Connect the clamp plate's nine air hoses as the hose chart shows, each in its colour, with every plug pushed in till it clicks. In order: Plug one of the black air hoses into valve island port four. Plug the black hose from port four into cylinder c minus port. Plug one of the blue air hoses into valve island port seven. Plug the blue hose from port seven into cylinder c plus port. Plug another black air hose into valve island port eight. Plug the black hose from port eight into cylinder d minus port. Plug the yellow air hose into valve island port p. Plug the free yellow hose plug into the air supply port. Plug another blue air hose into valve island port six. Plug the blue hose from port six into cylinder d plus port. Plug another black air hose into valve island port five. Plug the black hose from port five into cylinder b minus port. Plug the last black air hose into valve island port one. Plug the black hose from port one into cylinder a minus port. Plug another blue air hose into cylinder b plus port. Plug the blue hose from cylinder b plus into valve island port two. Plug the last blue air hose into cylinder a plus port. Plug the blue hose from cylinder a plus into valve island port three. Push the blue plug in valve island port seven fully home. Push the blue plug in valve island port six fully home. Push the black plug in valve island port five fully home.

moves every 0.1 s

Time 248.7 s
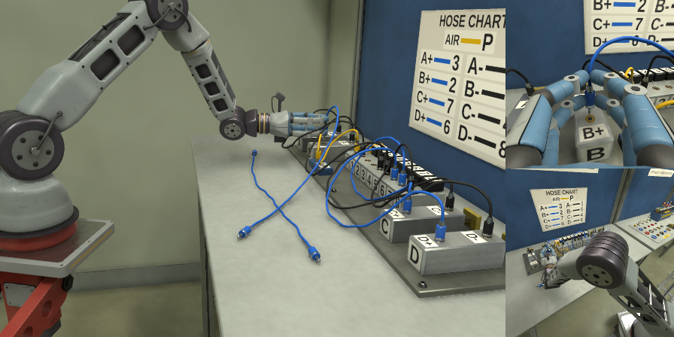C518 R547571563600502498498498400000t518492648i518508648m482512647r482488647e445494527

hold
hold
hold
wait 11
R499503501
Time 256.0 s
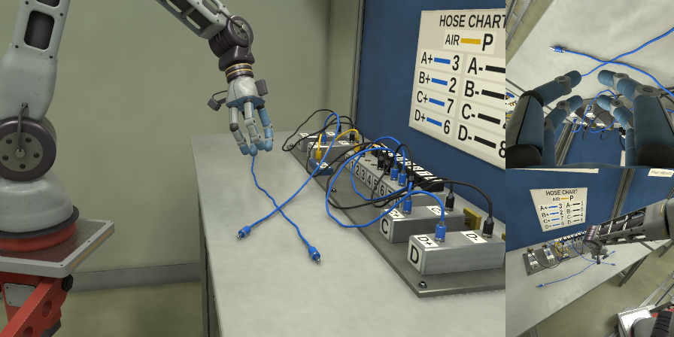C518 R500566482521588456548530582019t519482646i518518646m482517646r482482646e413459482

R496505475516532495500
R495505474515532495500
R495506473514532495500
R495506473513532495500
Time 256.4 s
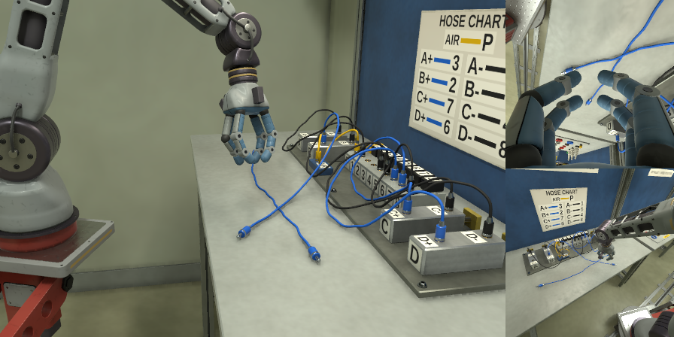C518 R497568471510595469583509555019t519482646i518518646m482517646r482482646e413458476

R495506472513533495500
R495507472512533496500
R494507472512533496500
R494509472511534497500
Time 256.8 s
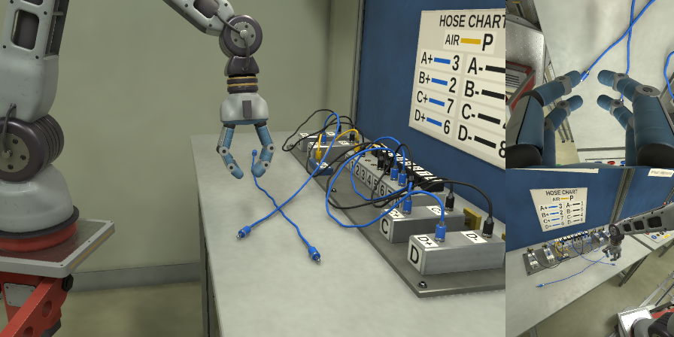C518 R495571460505598483599497510019t519482646i518518646m482517646r482482646e413458471

R494510470511534498500
R494515470510534499500
R493517471510532499500
R495521476508525500500
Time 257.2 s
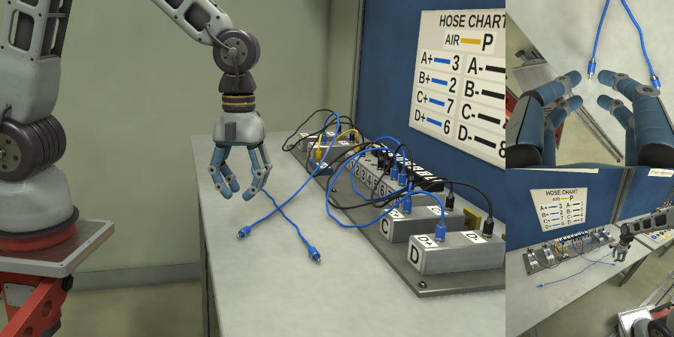C518 R492578449501600497593498463019t519482646i518518646m482517646r482482646e416459465

R496521482505517501500
R498515490502509501500
hold
hold
hold
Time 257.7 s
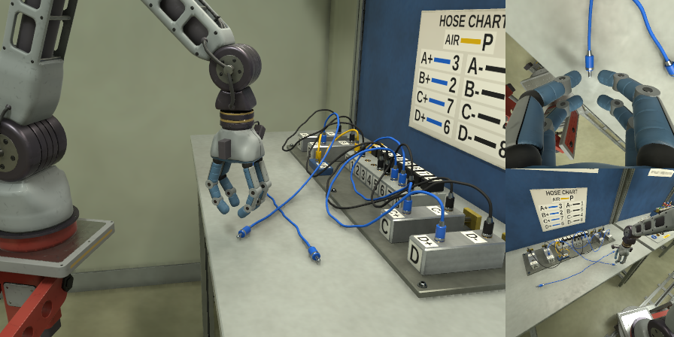C518 R491583445500600500588500452019t519482646i518518646m482517646r482482646e420461462

hold
R505507509
R509515517501500500500
R511522520
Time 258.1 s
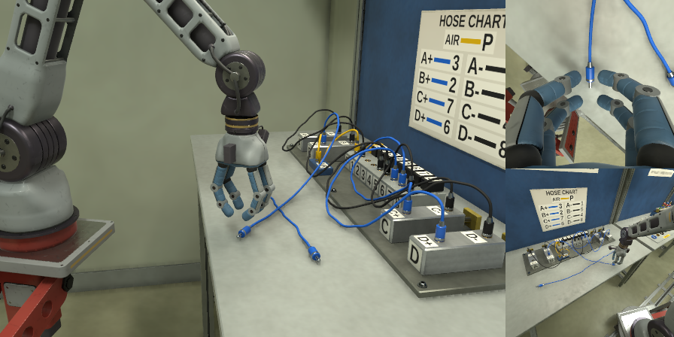C518 R494587450500600500588500452019t519482646i518518646m482517646r482482646e423462462

R510524517501501499500
R507525511
R502521504
R500513500
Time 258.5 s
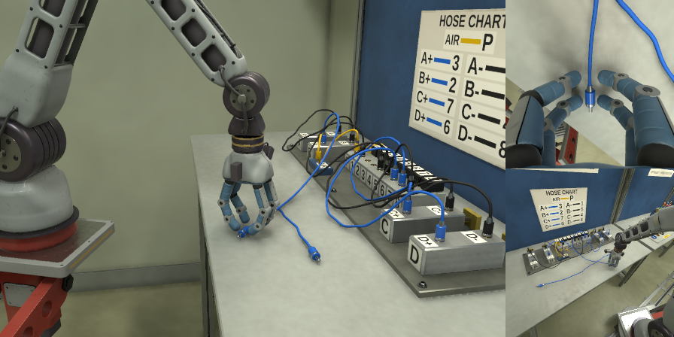C518 R496596453500600501587500452019t519482646i518518646m482517646r482482646e430465463

hold
hold
hold
R500501500
Rt500501500m500499500r500501500
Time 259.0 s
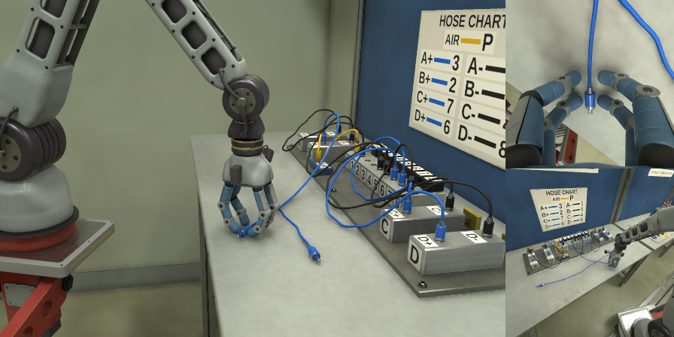C518 R496597453501600501587500452019t519482646i518518646m482517646r482482646e431466463

R500501500t500504500i500496500m500496500r500504500
hold
Rt500504500m500496500r500504500
Rt500504500i500496500m500496500r500504500
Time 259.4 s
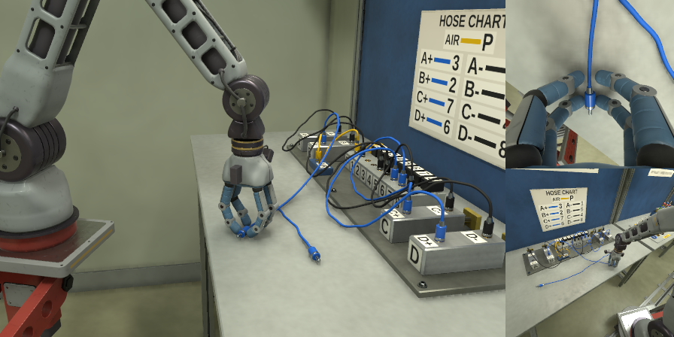C518 R496597453501600501587500452011t519487646i518514646m482514646r482485646e431466463

Rt500504500i500496500m500501500r500499500
Rt500504500i500496500m500501500r500499500
Rt500504500i500496500
Rt500504500i500496500
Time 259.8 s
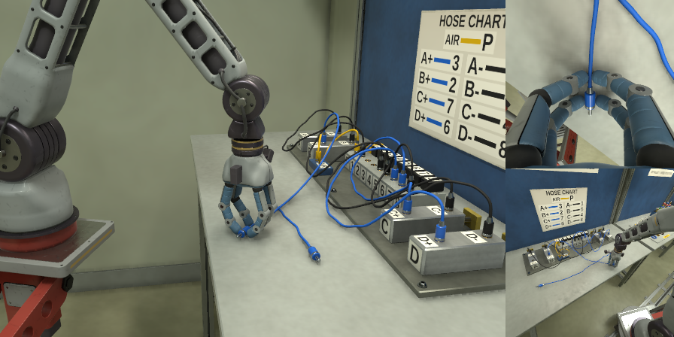C518 R496597453501600501587500452003t519491646i518510646m482515646r482485646e431466463

Rt500504500i500496500
Rt500505500i500495500
Rt500506499i500494499
Rt500504499i500493499
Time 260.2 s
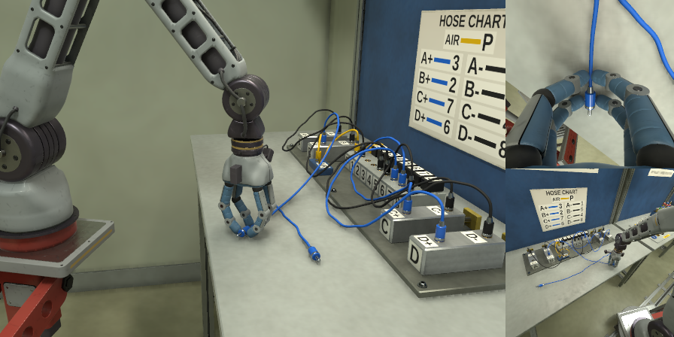C518 R496597453501600501588500452001t519493648i518510648m482515647r482485646e431466463

Rt500506497i500492496m500494498r500506498
Rt500511494i500485493m500487495r500512495
Rt500515493i500480490m500482493r500517493
Rm500484493
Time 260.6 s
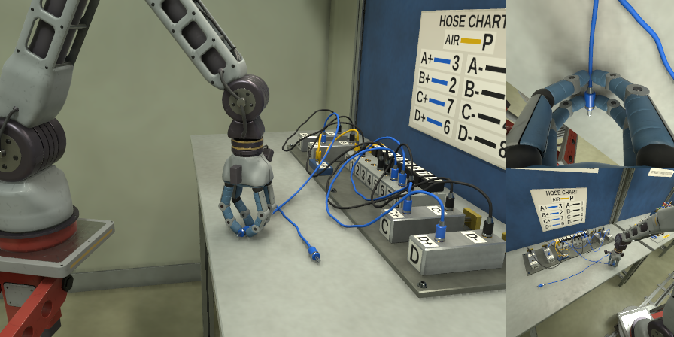C518 R496597453501600501587500452001t519493647i518509647m482512646r482487646e431466462

hold
hold
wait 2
R501492501
R502482503501501500500
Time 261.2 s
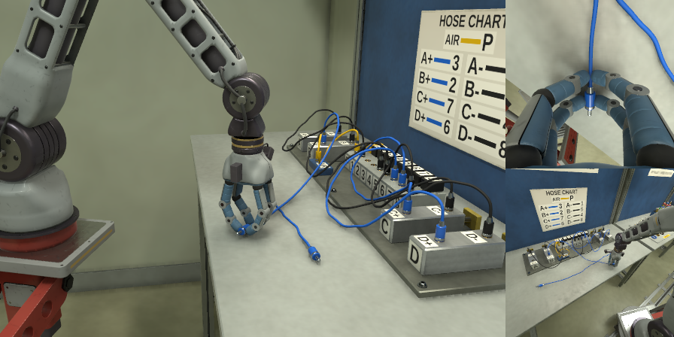C518 R496595454501600501587500451001t519493647i518510647m482512646r482487646e431465463

R502471504504502497500
R503464506509504494500
R505456513517506491500
R510455522523507489500
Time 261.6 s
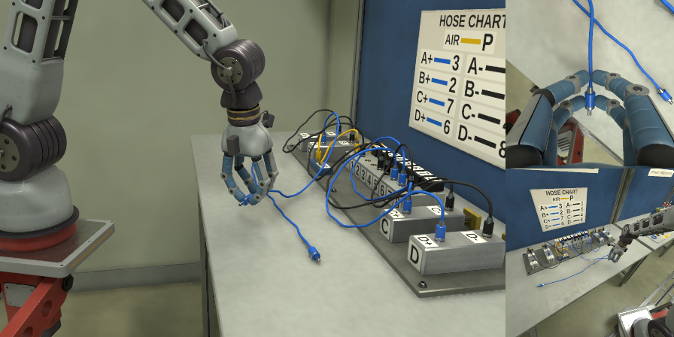C518 R498579458511598518584501445001t519493647i518510648m482512646r482487646e420461463

R514461531528506488500
R518470537531505488500
R519478540533504487500
R519483541533504486500
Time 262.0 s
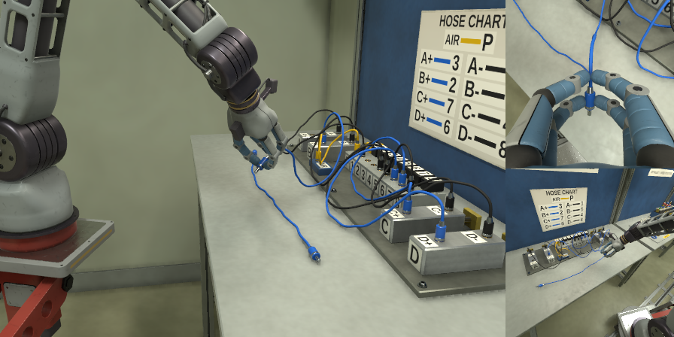C518 R506566475529578556581511442000t519494647i518510648m482512646r482487645e415459461

R520485542531506485500
R520486543530508484500
R521488544527510482500
R524491545524511480500
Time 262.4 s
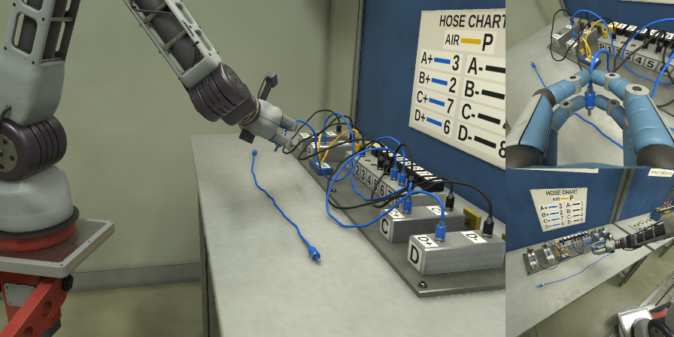C518 R515559494552541575577516438000t518494647i518508647m482512646r482487645e421461461

R528495546518513480500
R533501545513515481500
R538507545508516481500
R543514543504517481500
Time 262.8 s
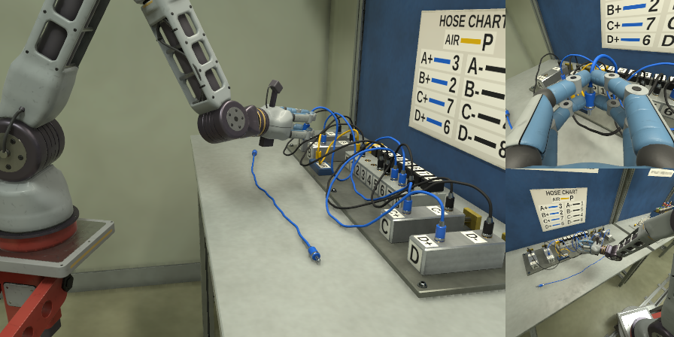C518 R531558512574512566566507425000t518495647i518508647m482512646r482487645e435468468

R547519537500518483500
R550524530497517486500
R551526521498511491500
R550526513
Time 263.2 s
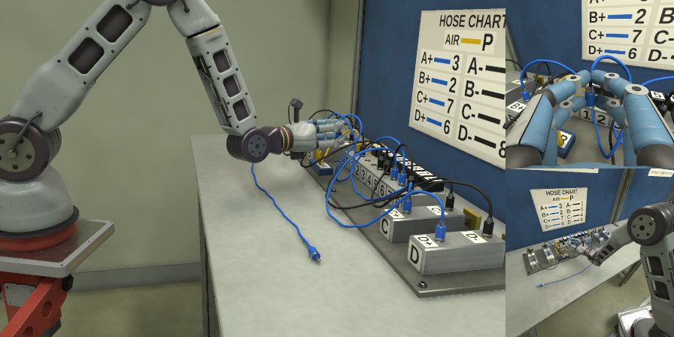C518 R552567523586499551551495414000t518495647i518508647m482512646r482487645e454482482

R546519505
R540513501
R531508499
R522505498
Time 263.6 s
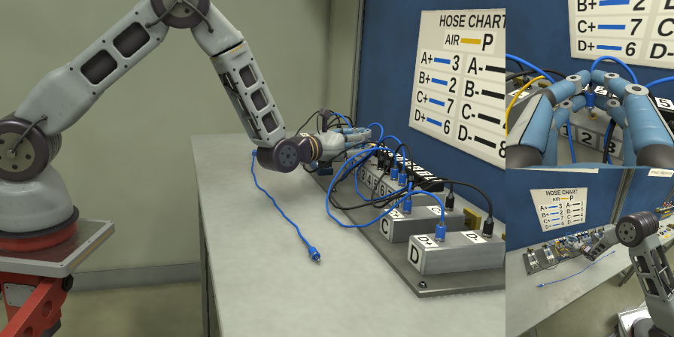C518 R567572523586499551551495414000t518495647i518508647m482512646r482487645e464492483

R512502499
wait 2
R500500500
hold
R499503500499500500500
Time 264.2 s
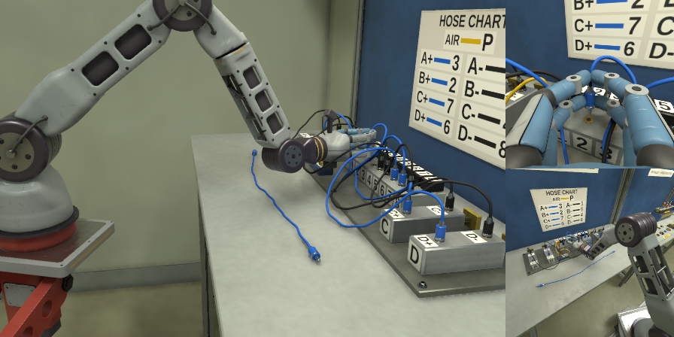C518 R569572523586499551551495414000t519495647i518508647m482512646r482487645e465493483

R498505500
R499506500
R500505500
R501505500
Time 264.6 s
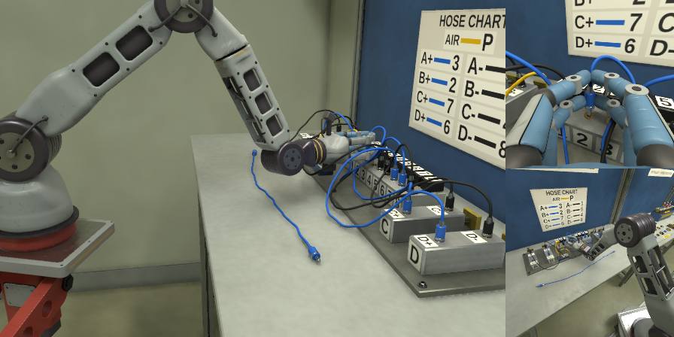C518 R569574523586500551551494414000t519495647i518508647m482512646r482487645e466494483

R501504501
R501504500
R500503500
hold
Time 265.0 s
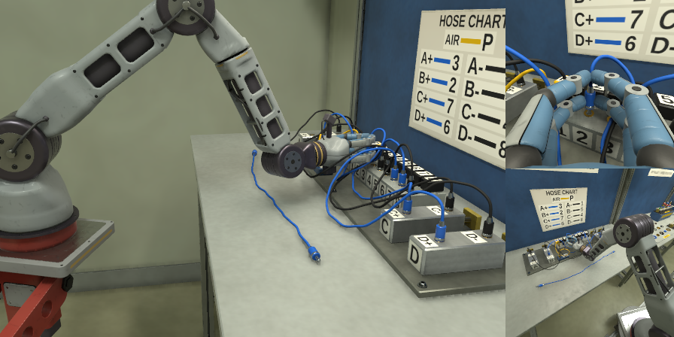C518 R569575523586500551551494414000t519495647i518508647m482512646r482487646e466495483

hold
R499502499
R499503499
R499506499
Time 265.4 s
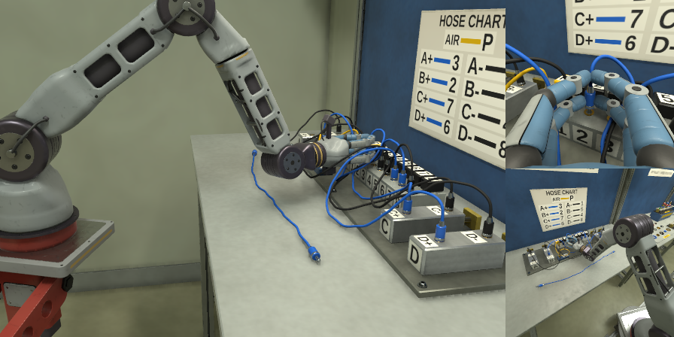C518 R569575523586499551551494414000t519495647i518508647m482512646r482487646e467495483

R499508500
hold
hold
hold
hold
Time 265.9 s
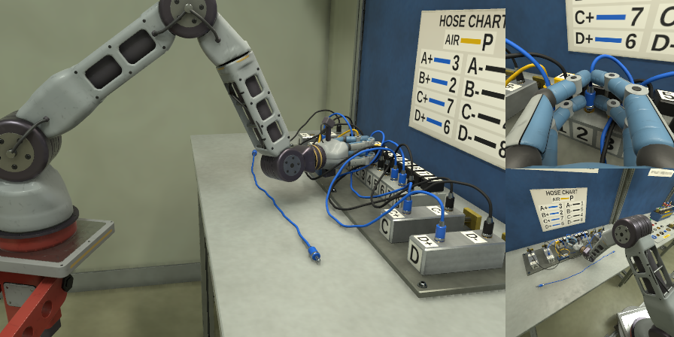C518 R569577523586499551551494414000t519495647i518508647m482512646r482487646e467496483

R500505499t500518490i500473484m500476488r500524488
R500507499t500525484i500464476m500467480r500533481
R499510500i500464475m500467480r500533480
R499511500m500467480
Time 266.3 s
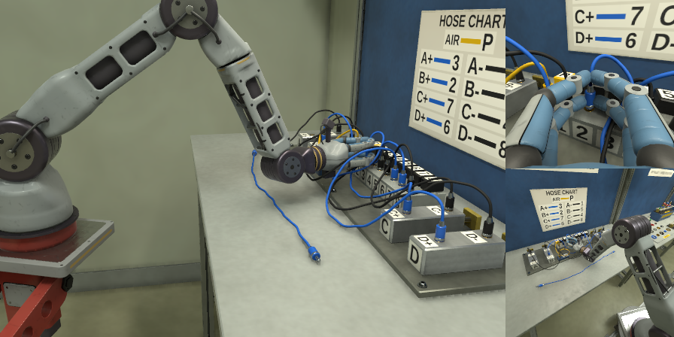C518 R569577523586499551551494414000t519496647i518508647m482511645r482488645e468497483

R499512500r500533480
R500511500
hold
R499509500
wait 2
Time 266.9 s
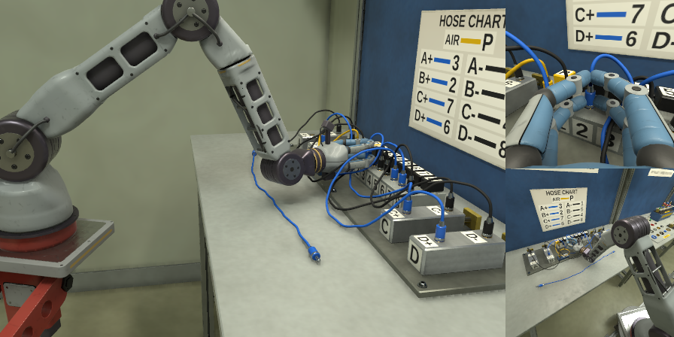C518 R569578523586498551551493414000t519496647i518508647m482511645r482488645e468498483

R500505500t500522486i500468479m500470483r500530483
R500501500t500509493i500483490m500483492r500517492
R500500500t500493499i500503498m500500499r500501499
R497500498t500487500i500510500m500506501r500494501
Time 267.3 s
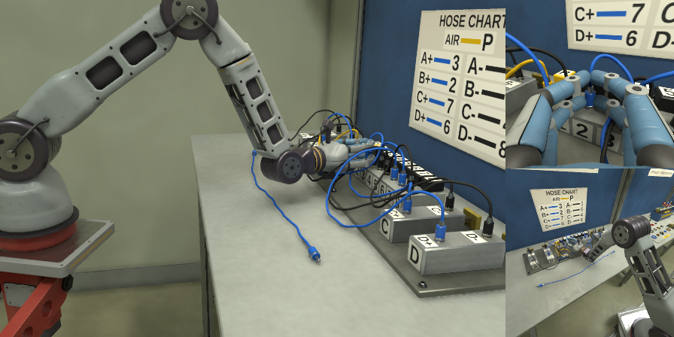C518 R569578523586500551551494414000t519493646i518508646m482512646r482487646e468497483

R486496492t500487501i500512500m500507501r500494501
R474490484i500510501m500507501r500495501
R463479477t500498500i500504500m500506501r500498500
R457470476499499499500t500501500i500500501m500502500
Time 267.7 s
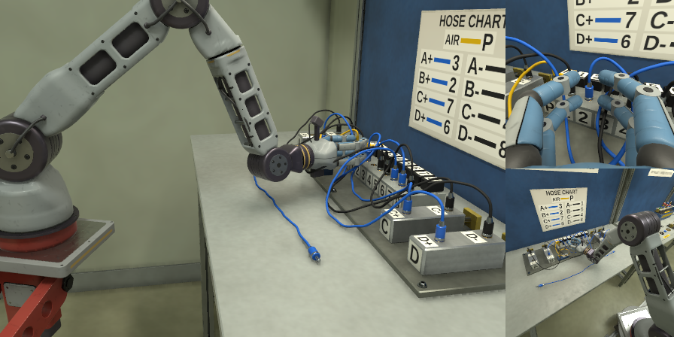C518 R559574517586500551550494414022t519481646i518519646m482519646r482482646e463490480

R454465488496494497500m500499500
R456467504491487495500i500499500
R464476520486480492500
R473487530482476489500
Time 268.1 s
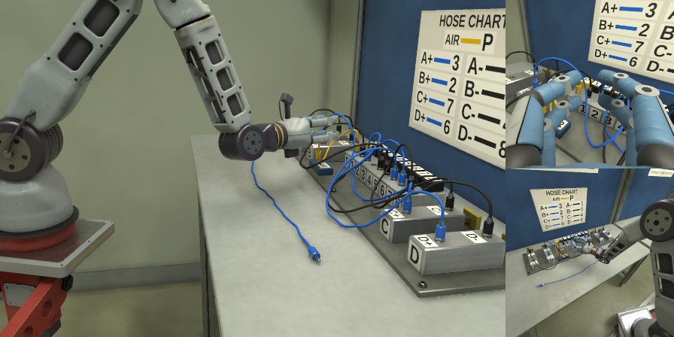C518 R541561517577501564563481425020t519482646i518518647m482518646r482482646e449477474

R480495533481474486500
R483496532481473484500
R486498530481473484500
R487498528482473483500
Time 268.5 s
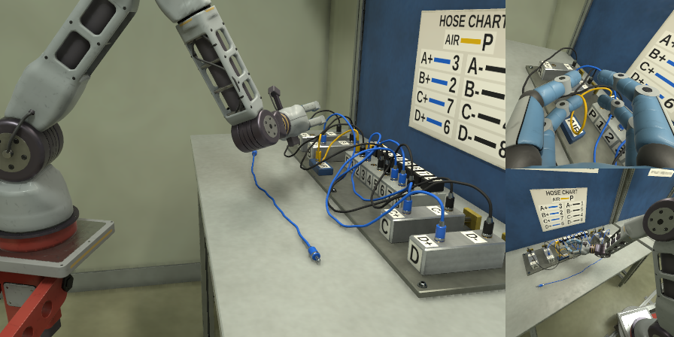C518 R532559531550508586577450460020t519482646i518518646m482518646r482482646e449476474

R488499526482474482500
R488500525483475481500
R489500524483475480500
R490501524484475480500
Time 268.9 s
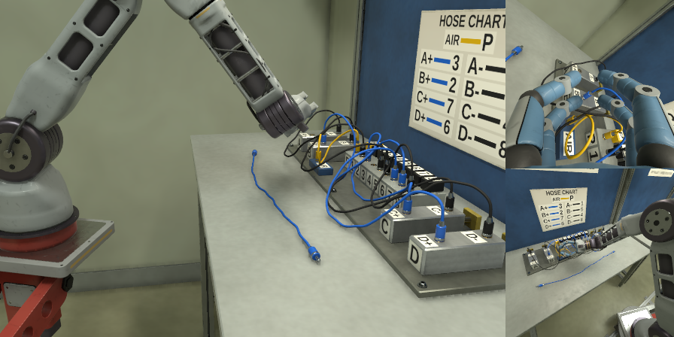C518 R527560542520522596566425503020t519482646i518518646m482518646r482482646e450477476

R490502523484475480500
R490503522484476480500
R490502522485476480500
R490503522485476480500
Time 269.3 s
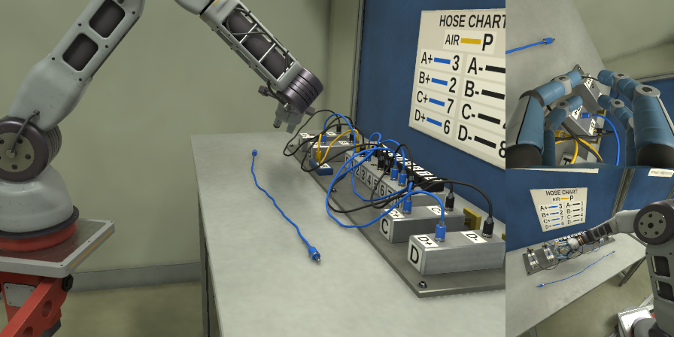C518 R522561551496541591534415540020t519482646i518518646m482518646r482482646e450478481

R490504522485475479500
R489504522485475479500
R489505522486475480500
R489505523486475481500
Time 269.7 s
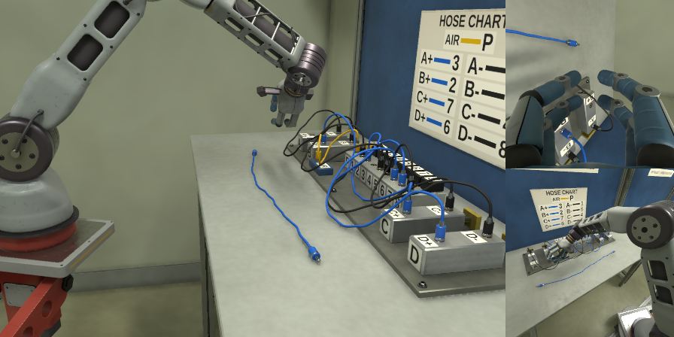C518 R517564560481563575490422562020t519482646i518518646m482518646r482482646e450479489

R489506523486475481500
R488506523486474481500
R488506523486474481500
R487507524486474481500
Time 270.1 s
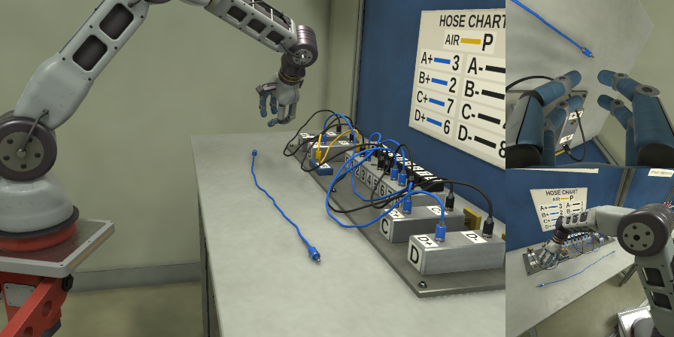C518 R512567568476582552447444563020t519482646i518518646m482518646r482482646e447480499

R487507525487473481500
R486509526486473482500
R485510527486473483500
R485512527486473484500
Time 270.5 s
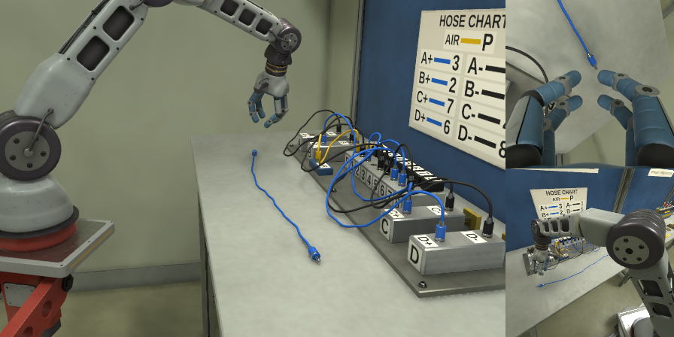C518 R507571578484595526414474543020t519482646i518518646m482518646r482482646e443482511

R485516527486472485500
R485520527486473486500
R487523523488480489500
R490522516492487493500
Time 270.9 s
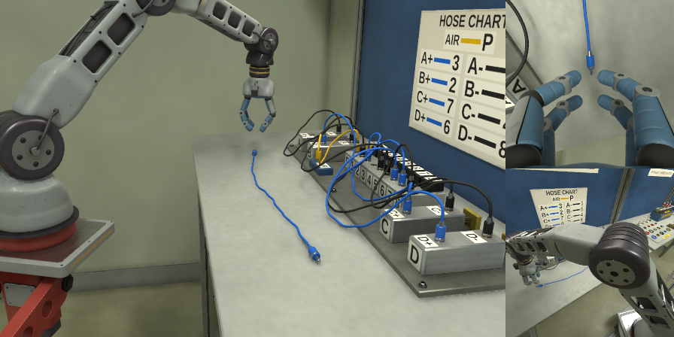C518 R501579588497600504401497511020t519482646i518518646m482518646r482482646e439487523

R495514508496494497500
R498505503499498499500
hold
hold
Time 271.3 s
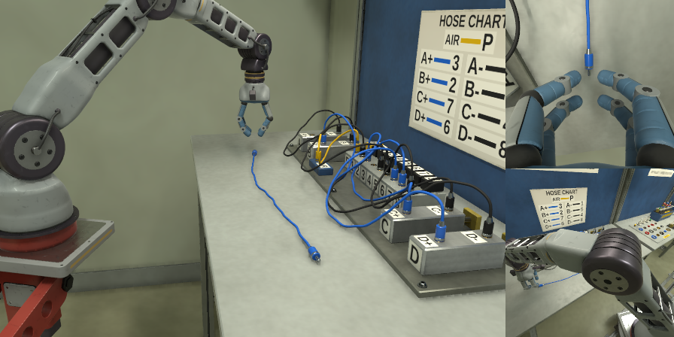C518 R500583590500600500400500505020t519482646i518518646m482518646r482482646e438488526

R500507490
R499516480499501500500
R499522475
R499525479499500500500
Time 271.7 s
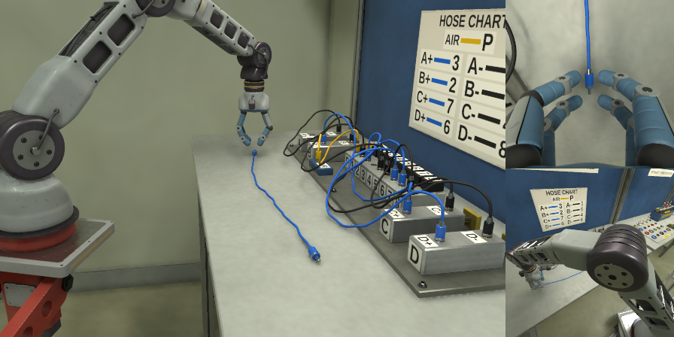C518 R500589582500600499400500506020t519482646i518518646m482518646r482482646e438487524

R500525487499500500500
R500524495
R500514498
R500505499
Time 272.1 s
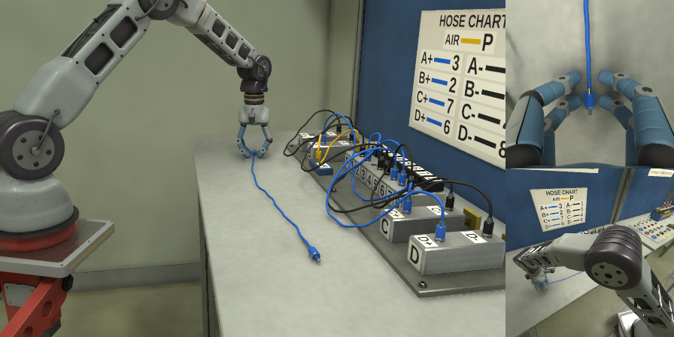C518 R499597580500600499400500506020t519482646i518518646m482518646r482482646e440488524

hold
Rt500501500i500499500m500499500
Rt500505500i500496500m500496500r500504500
hold
Rt500505500i500496500m500496500
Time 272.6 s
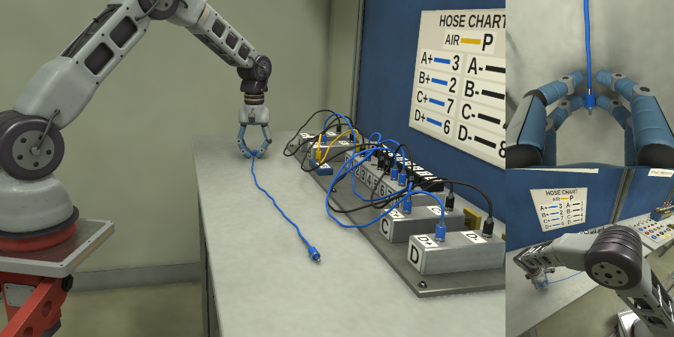C518 R500597580500600499400500506012t519487646i518515646m482515646r482485646e440488524

Rt500505500i500496500m500496500r500504500
Ri500496500m500496500r500504500
Rt500505500i500496500m500501500r500499500
Rt500505500i500496500m500501500
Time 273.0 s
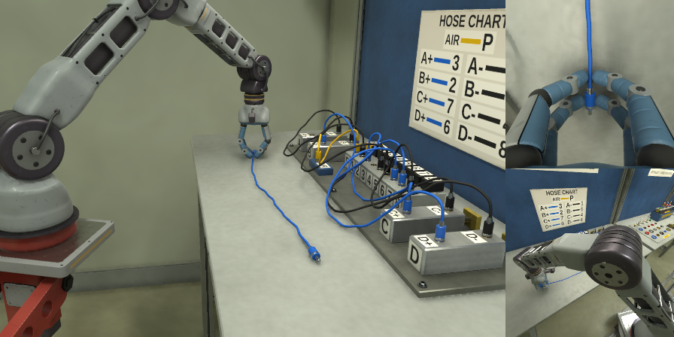C518 R500597580500600499400500506003t519492647i518511647m482514646r482485646e440488524

Rt500505500i500496500
Rt500505500i500495500
Rt500506499i500494499
Rt500505499i500496499
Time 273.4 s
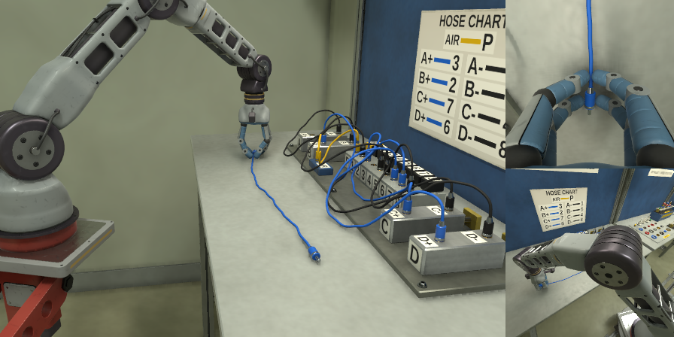C518 R500597580500600498400500506002t519493648i518511648m482515646r482484646e440488524

Rt500507497i500491496m500493498r500507498
Rt500512494i500484493m500487495r500513495
Rt500515492i500480490m500483493r500517493
R499502500
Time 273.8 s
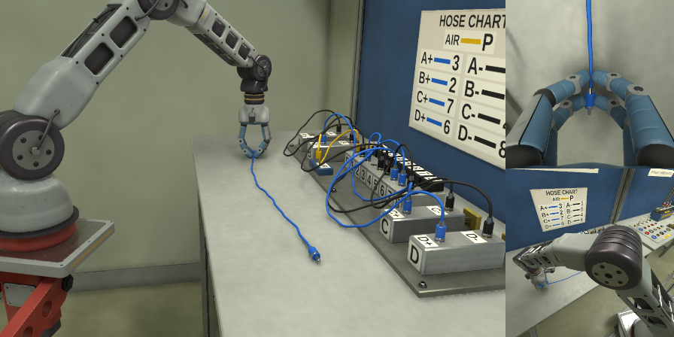C518 R500597580500600498400501506001t519494648i518510647m482512646r482487646e440488524

Rr500515494
hold
Rt500513493i500482491m500486494r500514494
Rt500505496i500490495m500492497r500508497
Rt500494498i500502498m500501499r500499500
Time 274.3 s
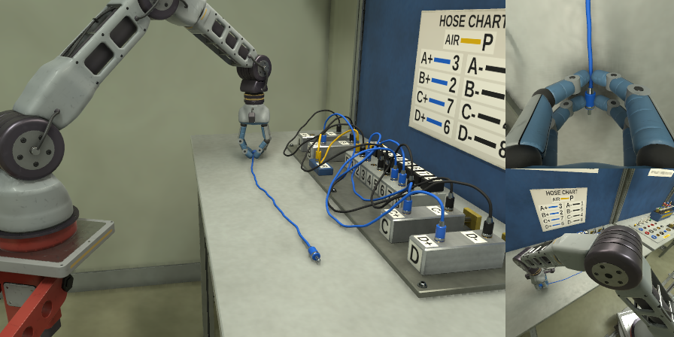C518 R500597580500600498400500506001t519493647i518510647m482513646r482487646e440488524

Rt500489500i500507500m500505501r500495501
Rt500489500i500509500m500506501r500495501
Ri500507501m500505501r500496501
hold
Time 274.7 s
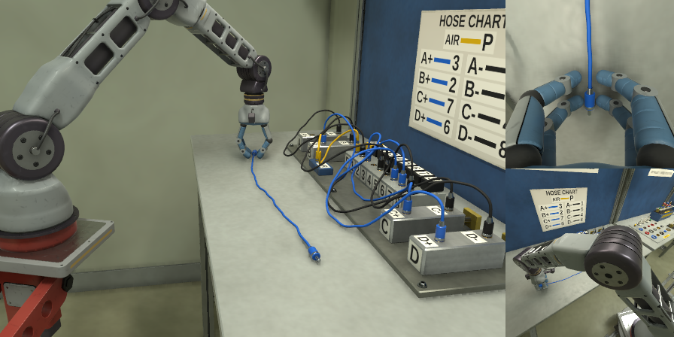C518 R499597580500600499400500506019t519482646i518517646m482516646r482483646e440488524

Rt500499500m500503501
Rt500501500m500503501r500498501
R500503500
R500504501t500502500i500498500m500499500r500502500
Rt500504500i500496500m500496500r500504500
Rt500504500
Rt500504500i500496500m500496500r500504500
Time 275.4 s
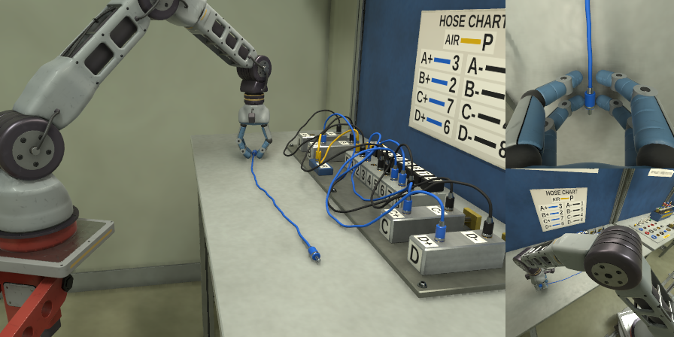C518 R500597580500600499400500506014t519485646i518515646m482515646r482485646e440488524

Rt500504500i500496500m500496500r500504500
Rt500504500i500496500m500499500r500499500
Rt500504500i500496500m500501500r500499500
Rt500504500i500496500
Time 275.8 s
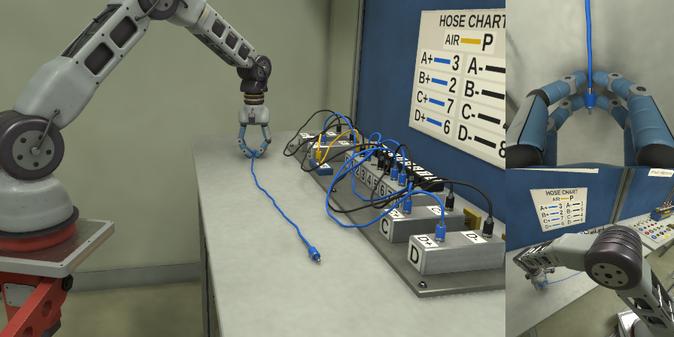C518 R500597580500600499400500506005t519490646i518511646m482514646r482486646e440488524

Rt500504500i500496500
Rt500504500i500496500
Rt500505500i500495500
Rt500505500
